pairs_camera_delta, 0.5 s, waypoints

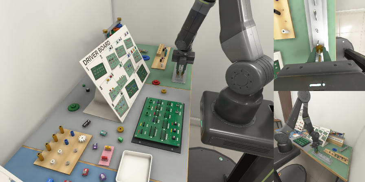R 243 -113 1002, 3 68 73, 97 16 -19, 22. Camera 1372, 1 -79 -62

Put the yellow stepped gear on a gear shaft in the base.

position x=+0 y=-3 z=-2 grip=+15
